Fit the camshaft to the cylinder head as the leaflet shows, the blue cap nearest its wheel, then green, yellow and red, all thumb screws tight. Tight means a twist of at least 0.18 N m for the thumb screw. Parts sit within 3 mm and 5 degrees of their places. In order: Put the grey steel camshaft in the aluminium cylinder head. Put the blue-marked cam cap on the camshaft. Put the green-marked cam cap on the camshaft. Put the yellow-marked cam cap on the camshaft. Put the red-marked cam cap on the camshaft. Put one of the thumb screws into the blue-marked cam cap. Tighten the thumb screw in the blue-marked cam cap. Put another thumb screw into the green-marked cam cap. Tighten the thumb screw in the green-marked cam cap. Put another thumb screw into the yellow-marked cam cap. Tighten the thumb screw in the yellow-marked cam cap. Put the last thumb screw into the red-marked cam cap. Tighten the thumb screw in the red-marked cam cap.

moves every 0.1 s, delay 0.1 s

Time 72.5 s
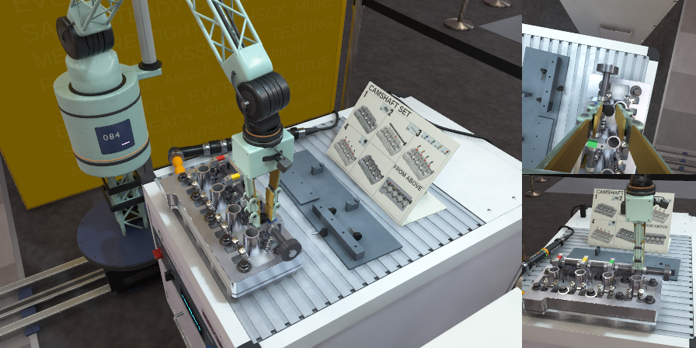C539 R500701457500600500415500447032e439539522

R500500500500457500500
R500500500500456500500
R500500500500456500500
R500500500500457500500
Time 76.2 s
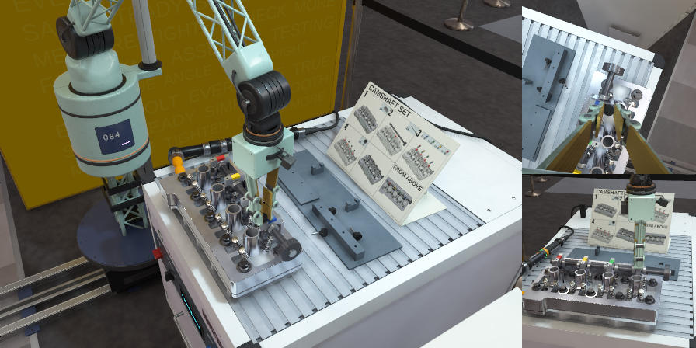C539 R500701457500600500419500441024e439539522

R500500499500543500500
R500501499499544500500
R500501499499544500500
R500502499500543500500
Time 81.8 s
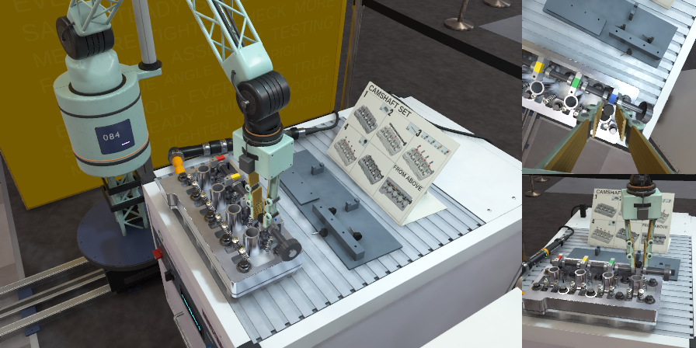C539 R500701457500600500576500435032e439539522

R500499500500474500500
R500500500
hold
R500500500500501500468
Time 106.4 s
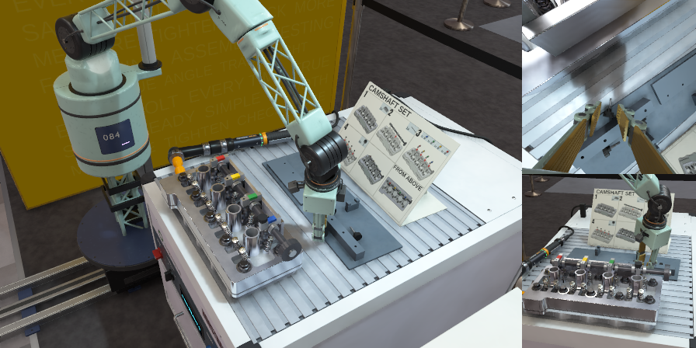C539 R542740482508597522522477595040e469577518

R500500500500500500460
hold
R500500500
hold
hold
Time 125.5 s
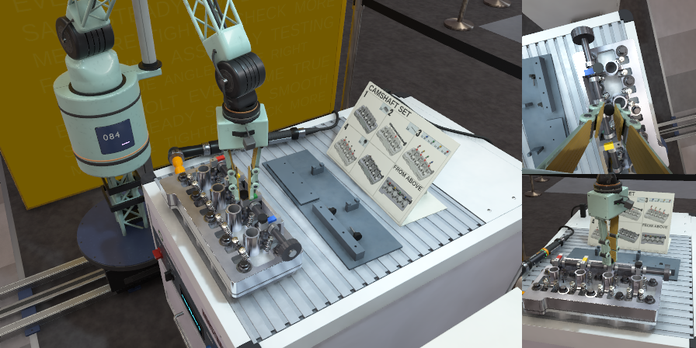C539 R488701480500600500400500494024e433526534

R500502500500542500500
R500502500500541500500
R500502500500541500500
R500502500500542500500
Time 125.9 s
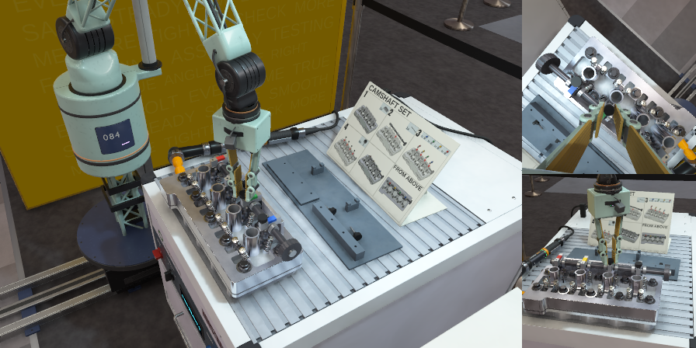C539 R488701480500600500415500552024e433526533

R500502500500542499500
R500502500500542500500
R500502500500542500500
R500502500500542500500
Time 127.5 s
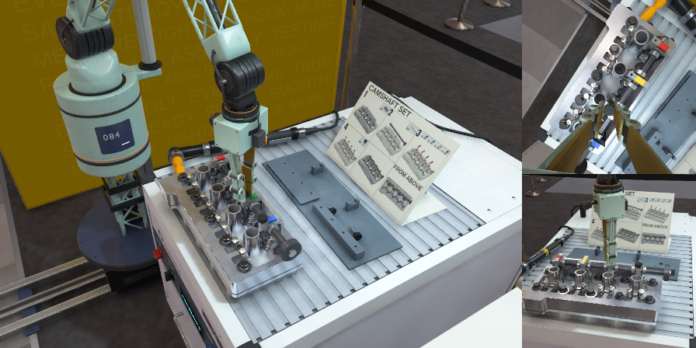C539 R488701480500600500556500583029e433526533

R500500500500498500500
R500500500500486500500
R500500500500470500500
R500499500500459500500
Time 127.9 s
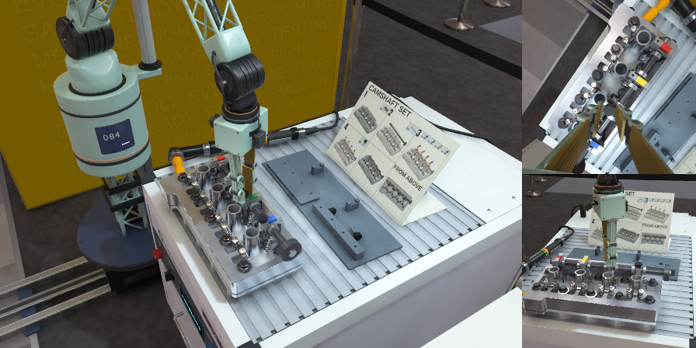C539 R488701480500600500550500587032e433526533

R500499500500457500500
R500500500500457500500
R500500500500458500500
R500500500500458500500
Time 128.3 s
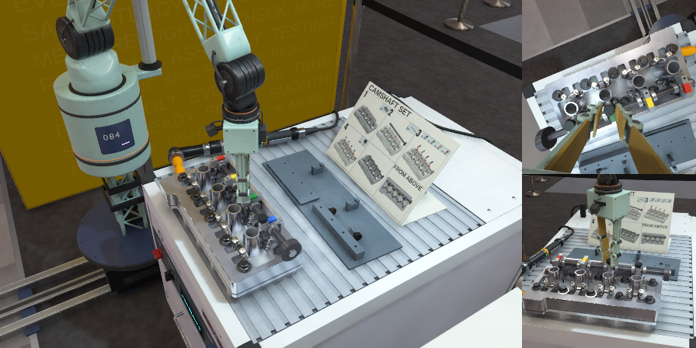C539 R488701480500600500500500600032e433526533

R500500500500458500500
R500500500500458500500
R500500500500458500500
R500500500500457500500
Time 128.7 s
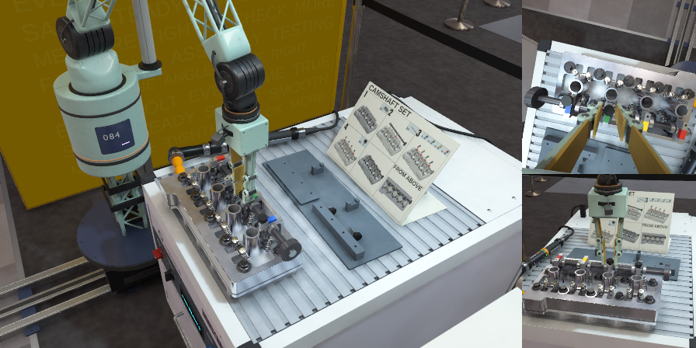C539 R488701480500600500437500578032e433526533

R500500500500457500500
R500500500500458500500
R500500500500458500500
R500500500500458500500
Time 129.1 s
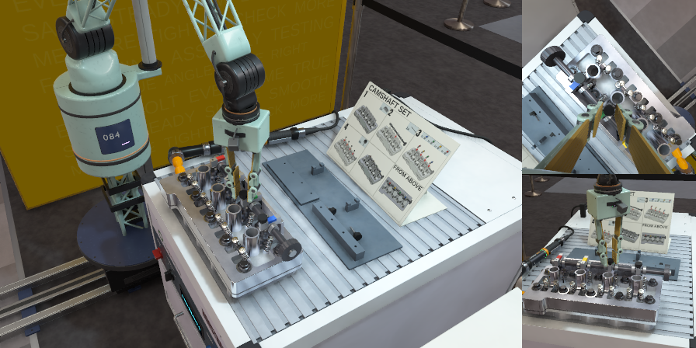C539 R488701480500600500406500535032e433526533

R500500500500458500500
R500500500500458500500
R500500500500458500500
R500500500500458500500
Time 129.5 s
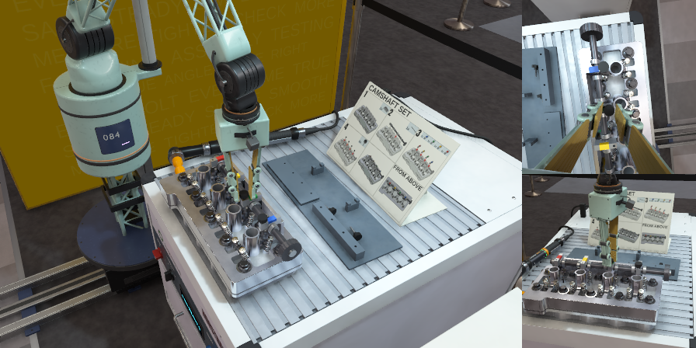C539 R488701480500600500405500468032e433526533

R500499500500457500500
R500499500500458500500
R500500500500458500500
R500500500500458500500
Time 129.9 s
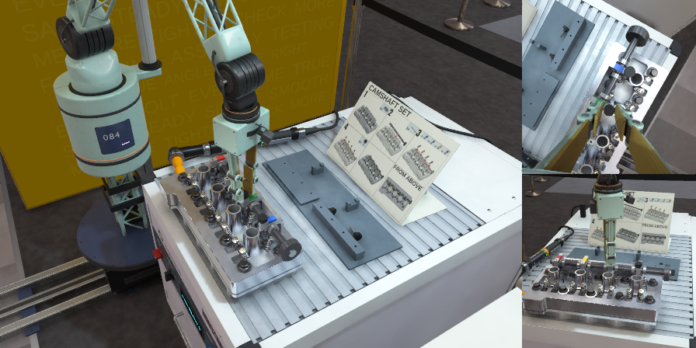C539 R488701480500600500441500419032e433526533

R500500500500458500500
R500500500500458500500
R500500500500458500500
R500500500500458500500
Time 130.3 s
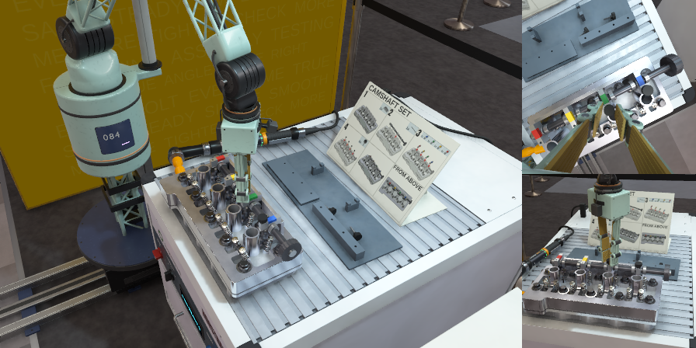C539 R488701480500600500498500400032e433526533

R500499500500457500500
R500500500500457500500
R500500500500458500500
R500500500500458499500
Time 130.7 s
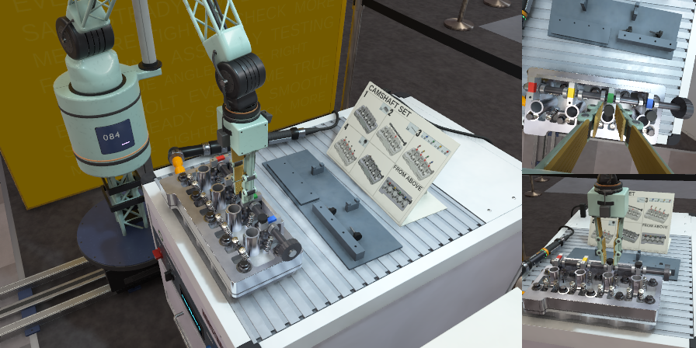C539 R488701480500600500549500413032e434526533

R500500500500458499500
R500500500500458500500
R500500500500458500500
R500500500500458500500
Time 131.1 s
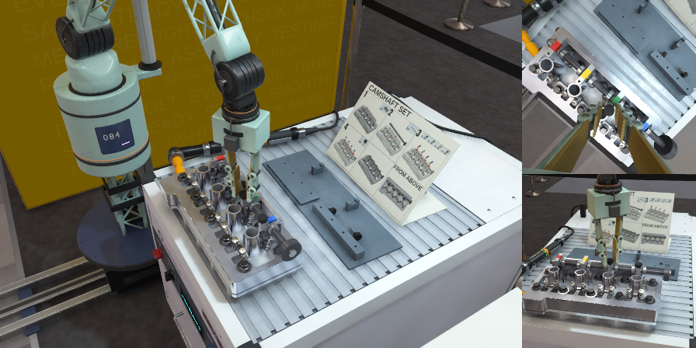C539 R488701480500600500593500463032e433526533

R499500500500458500500
R500500500500458500500
R500500500500465500500
R500500500500481500500
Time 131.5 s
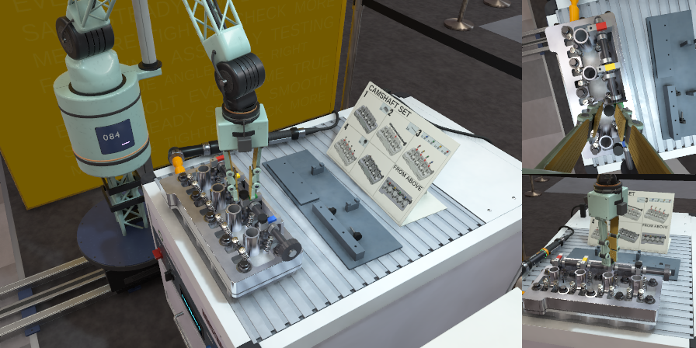C539 R488701480500600500597500523032e433526533

hold
hold
R500500500500501500468
hold
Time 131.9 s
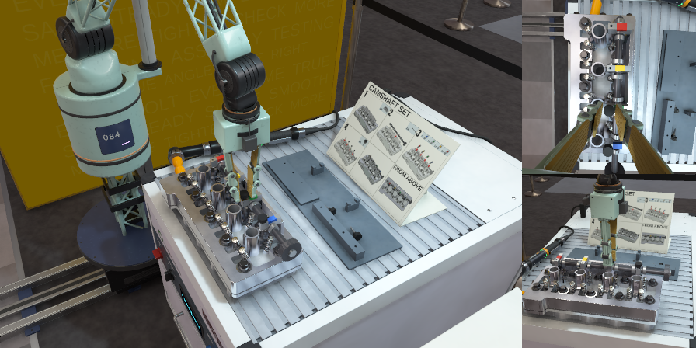C539 R488701480500600500592500539032e433526533

hold
hold
hold
hold
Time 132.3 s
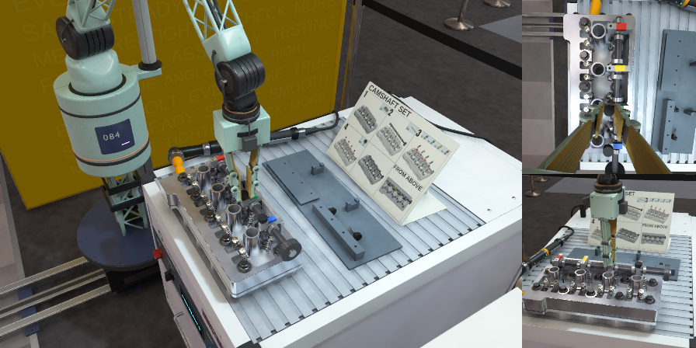C539 R488701480500600500592500539024e433526533

R500500500500507500500
R500500500500523500500
R500500500500537500500
R500500500500542500500
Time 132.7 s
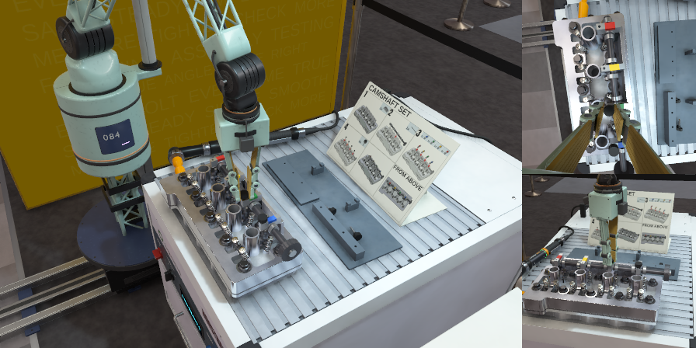C539 R488701480500600500597500526024e433526533

R500500500500542500500
R500500500500542500500
R500500500500543500500
R500500500500543500500
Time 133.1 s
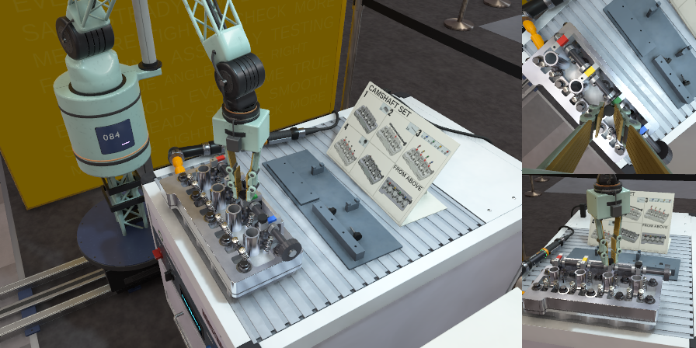C539 R488701480500600500594500466024e433526533

R500500500500542500500
R500500500500542500500
R499499500500542500500
R499499500500542500500
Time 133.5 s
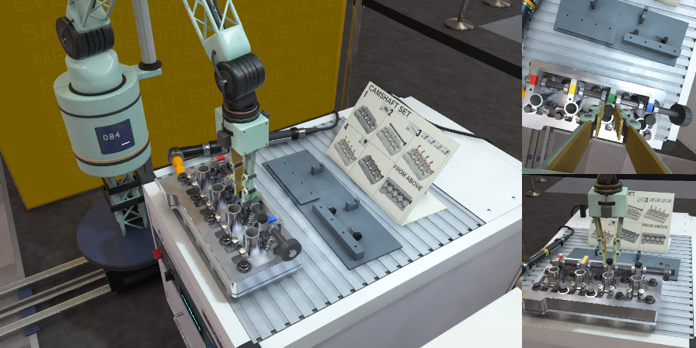C539 R488701480500600500558500418024e433526533

R499499500500542500500
R500499500500543500500
R499499500500543500500
R499499500500542500500
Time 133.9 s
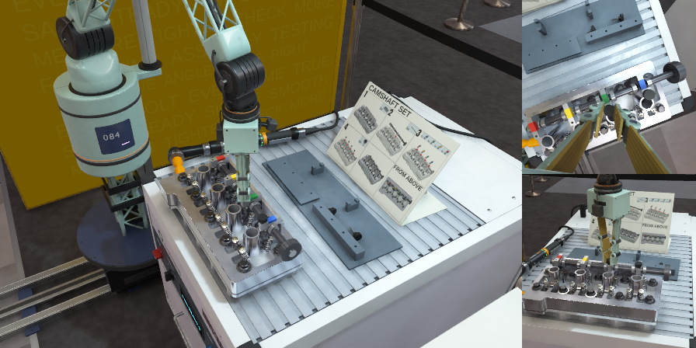C539 R488701480500600500493500400024e433526533

R499499500500542500500
R499499500500542500500
R499499500500543500500
R500499500501542500500
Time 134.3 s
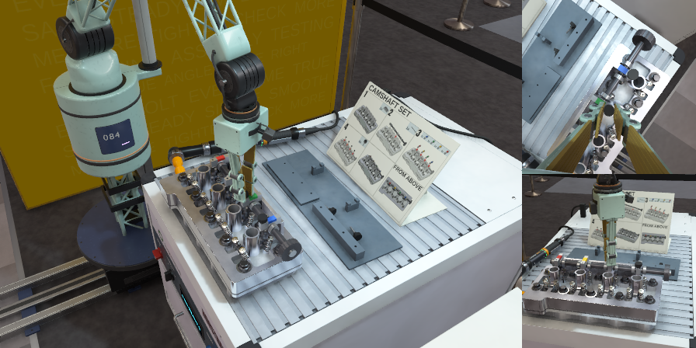C539 R488701480500600500443500418024e433526533

R500500501501542500500
R500500500500542500500
R500500501500543500500
R500501500501543500500
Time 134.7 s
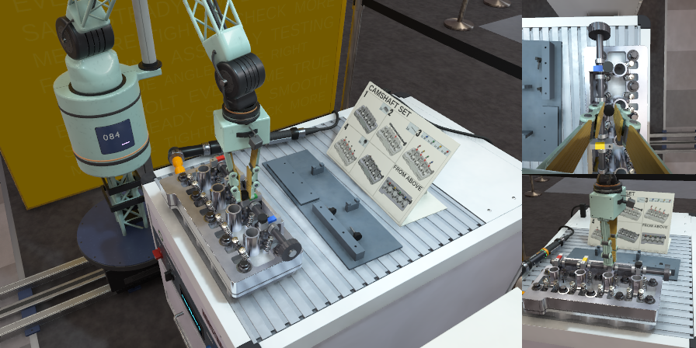C539 R488701480500600500404500472024e433526533

R500501500501542500500
R500501500500542500500
R500502501500542500500
R500502501500543500500
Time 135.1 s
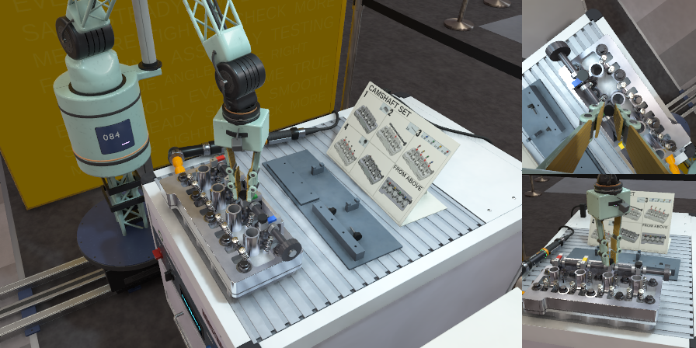C539 R488701480500600500405500532024e434526533

R500503500500543500500
R500503500500542500500
R500503500500542499500
R500503500500542499500
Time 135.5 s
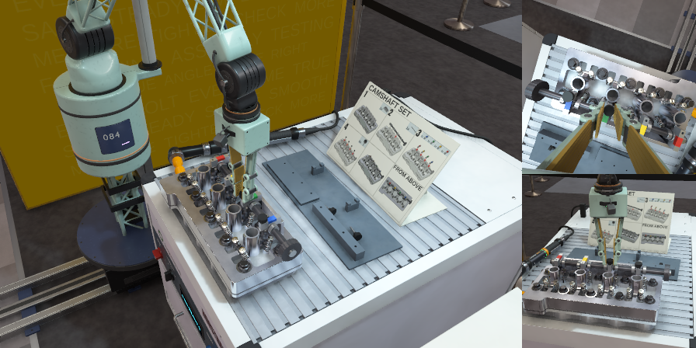C539 R487701480500600500441500581024e434526533

R500503500500542500500
R501503500500543500500
R501503500500543500500
R500503500500542500500
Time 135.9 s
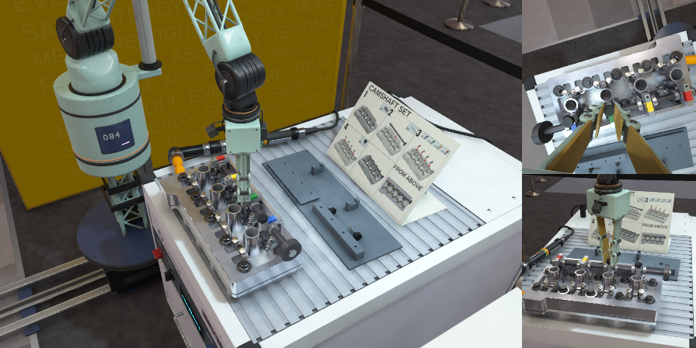C539 R487701480500600500498500600024e434526533

R500503500500542500500
R500503500500539499500
R500503500500526500500
hold
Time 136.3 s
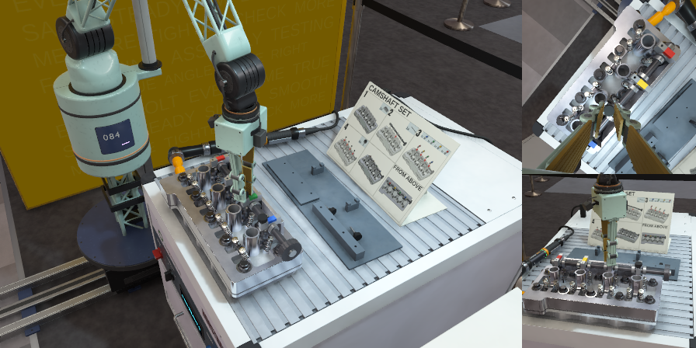C539 R487701480500600500548500588024e433526533

hold
hold
R500503500500499500510
R500503500500499500508
hold
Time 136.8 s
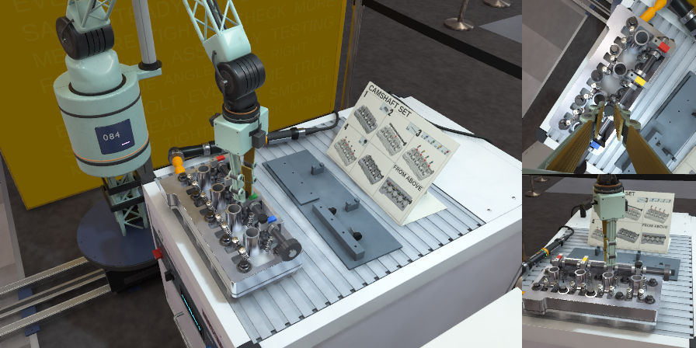C539 R487701480500600500556500583025e434526533

hold
R500499500500491500500
R501500500500475500500
R500500500500462500500
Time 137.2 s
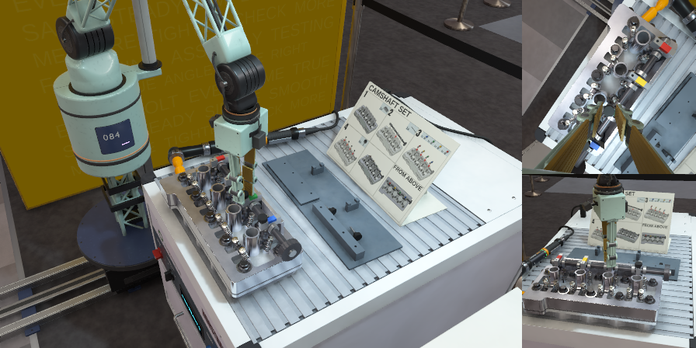C539 R487702480500600500555500584032e434526533

R500500500500457500500
R500499500500457499500
R500499500500458500500
R500500500500458500500
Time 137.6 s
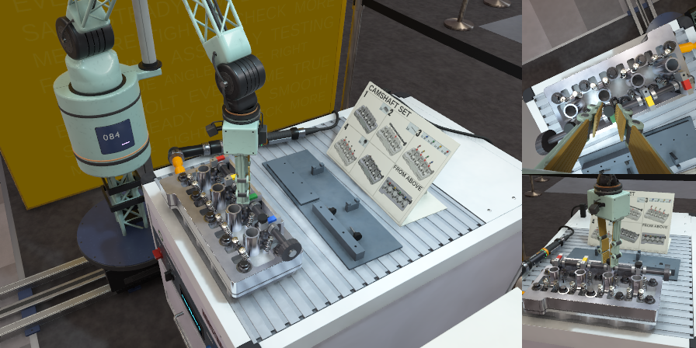C539 R488702480500600500497500600032e434526533

R500500500500458500500
R500500500500458500500
R500499500500458500500
R500500500500458500500
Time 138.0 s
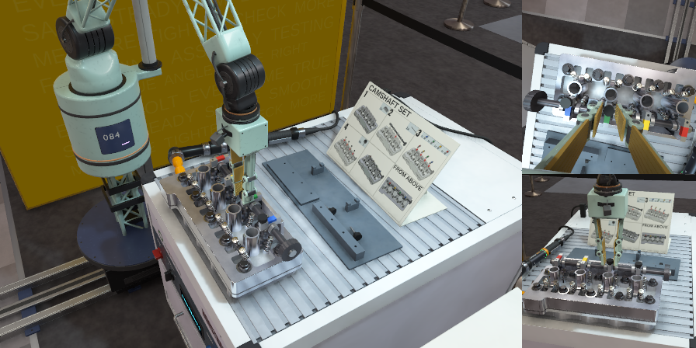C539 R487701480500600500441500581032e434526533

R500500500500458500500
R500500500500457500500
R500500500500457500500
R500500500500458500500
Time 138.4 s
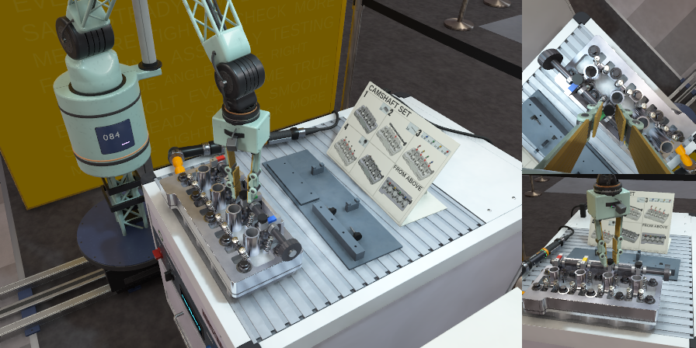C539 R488701480500600500405500532032e434526533

R500499500500458500500
R500500500500458500500
R500500500500458500500
R500500500500458500500
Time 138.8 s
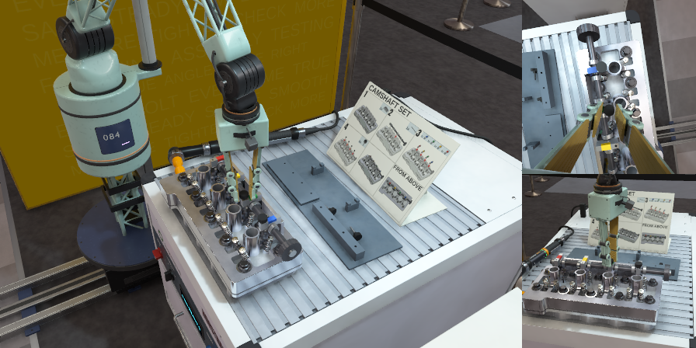C539 R488701480500600500404500472032e433526533

R500499500500458500500
R500499500500458500500
R500500499500457500500
R500500499500457500500
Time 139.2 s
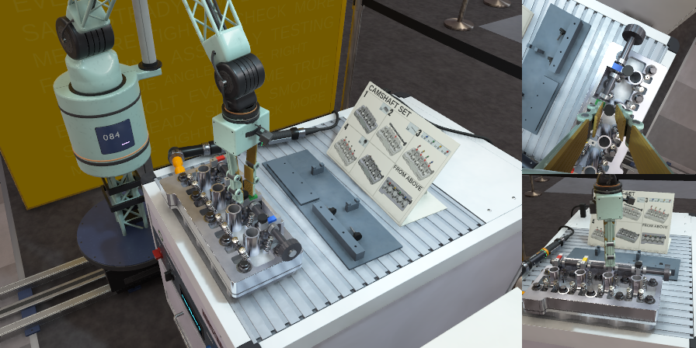C539 R488701480500600500437500422032e433526533

R500500500500458500500
R500500500500458500500
R500500500499458500500
R500500500500458500500
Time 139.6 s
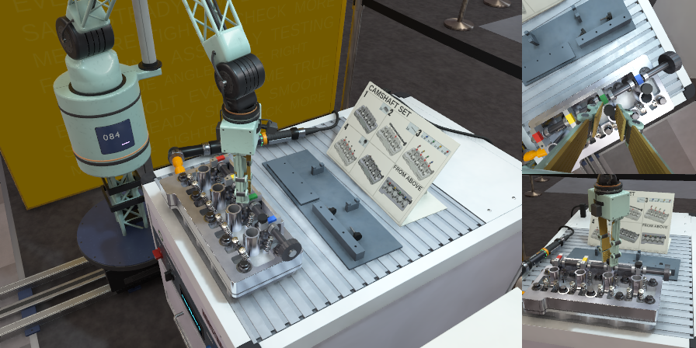C539 R488701480500600500493501400032e433526533

R500499501500458500500
R500500500500458500500
R500500500500458500500
R500499500500458500500
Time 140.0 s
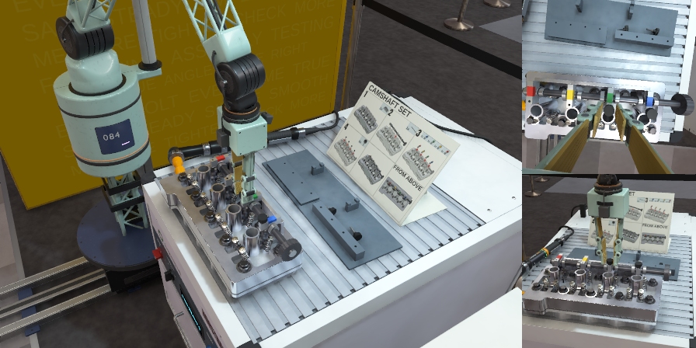C539 R488701480500600500551500414032e433526533

R500500500500457500500
R500499500500458500500
R500500500500458500500
R500500500500458500500
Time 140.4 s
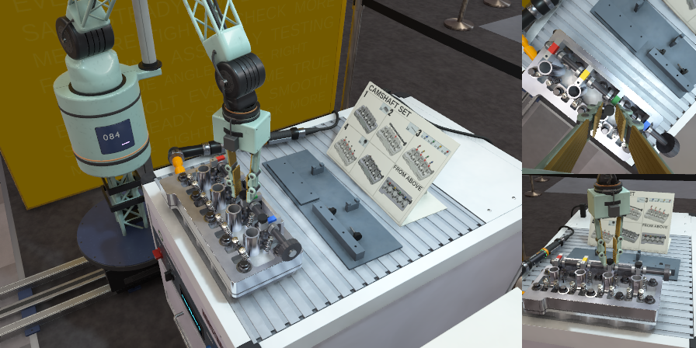C539 R488701480500600500591500459032e433526533

R500500500500457500500
R500500500500458500500
R500500500500462500500
R500500500500476500500
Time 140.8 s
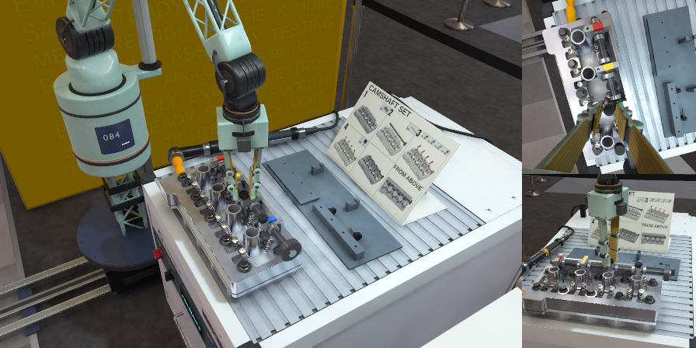C539 R488701480500600500598500519032e434526533

hold
hold
R500500500500501500468
hold
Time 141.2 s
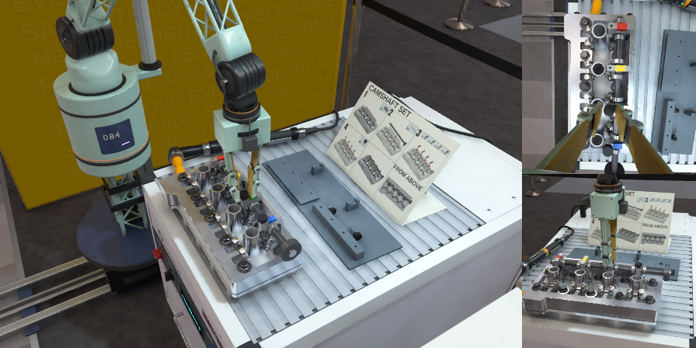C539 R488701480500600500592500540032e434526533

hold
hold
R500499500500504499500
R500499500500518499500
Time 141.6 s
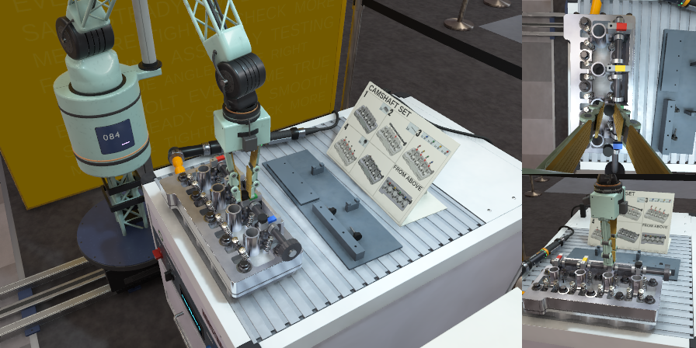C539 R488701480500600500592500539024e434526533

R500499500500534500500
R500499500500541500500
R500499500500542500500
R500499500500542500500
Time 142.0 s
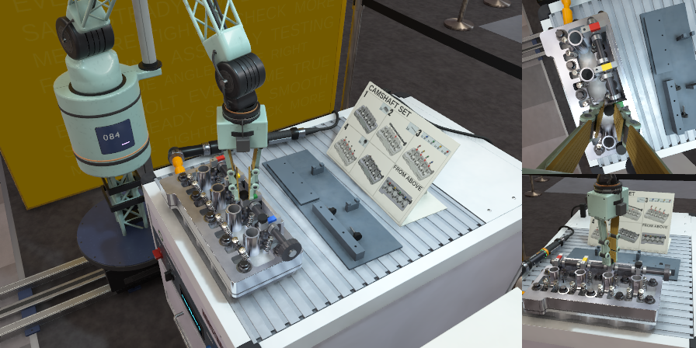C539 R488701480500600500600500501024e433526533

R500499500500543500500
R500499500500543500500
R500499500500542500500
R500499500500542500500
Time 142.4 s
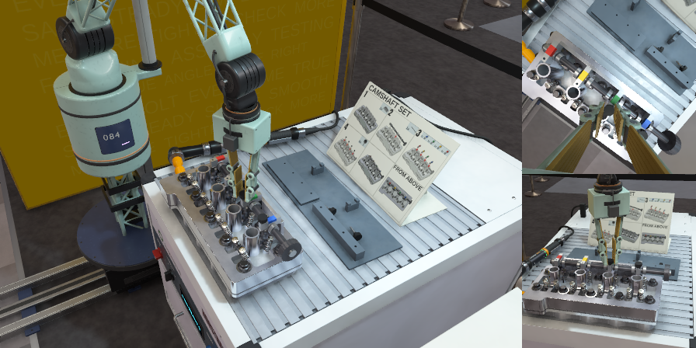C539 R488701480500600500586500449024e433526533

R500499500500542500500
R500499500500543500500
R500499500500543500500
R500499500500542500500
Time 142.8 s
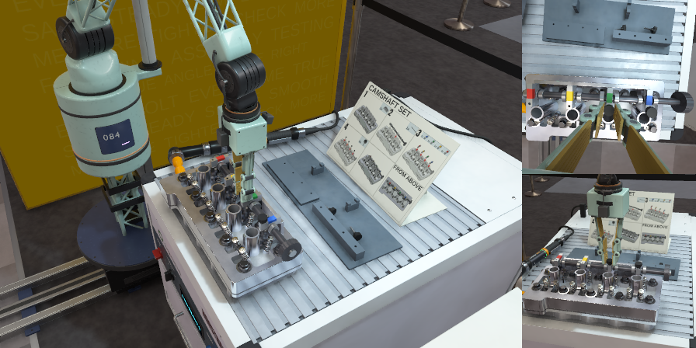C539 R488701480500600500535500406024e434526533

R500499500500542500500
R500499500500542500500
R500499500500542500500
R500499500500542500500
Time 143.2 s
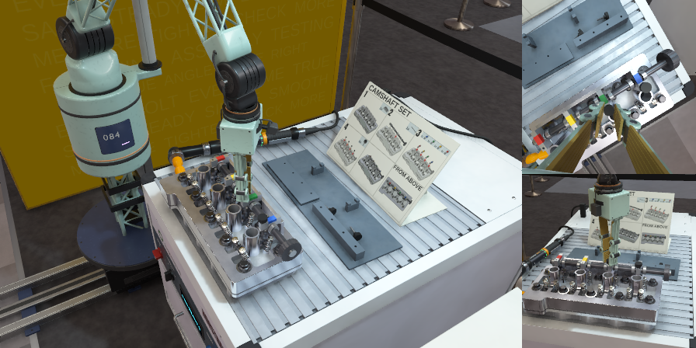C539 R488701480500600500482500402024e434526533

R500499500500543500500
R500499500500543500500
R500499500500542500500
R500500500500542500500
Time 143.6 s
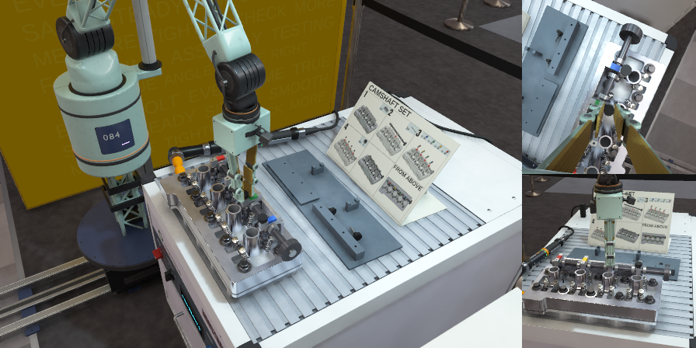C539 R488701480500600500424500435024e434526533

R500500500500542500500
R500500500500542500500
R500501500500542500500
R500501500500543500500
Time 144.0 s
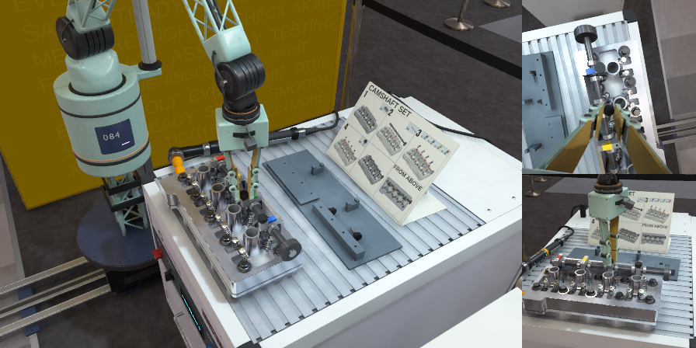C539 R488701480500600500402500483024e433526533

R500501500500543500500
R500502500500542500500
R500502500500542500500
R500503500500542500500
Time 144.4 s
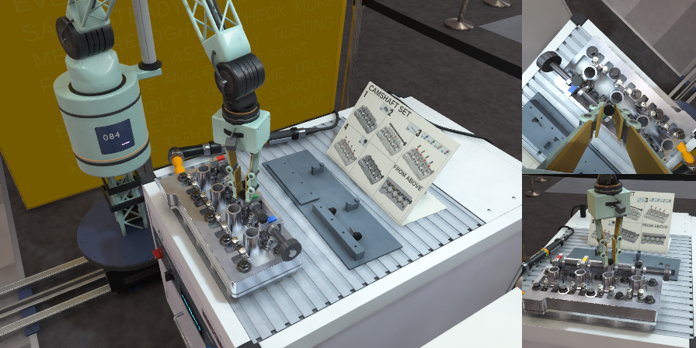C539 R488701480500600500410500543024e433526533

R500503500500542500500
R500503500500542500500
R500503500500543500500
R500503500500543500500
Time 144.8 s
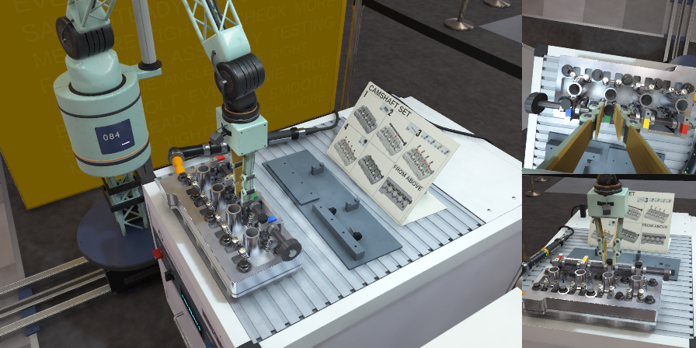C539 R487701480500600500456500590024e433526533

R500503500500542500500
R500503500500542500500
R500503500500542500500
R500503500500542500500
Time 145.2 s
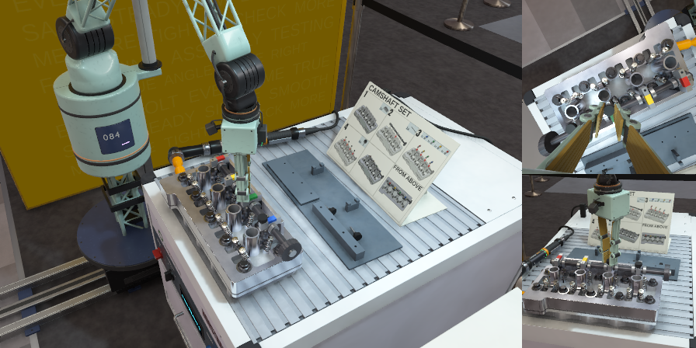C539 R487701480500600500516500599024e433526533

R500503500500530500500
R500503500500514500500
hold
hold
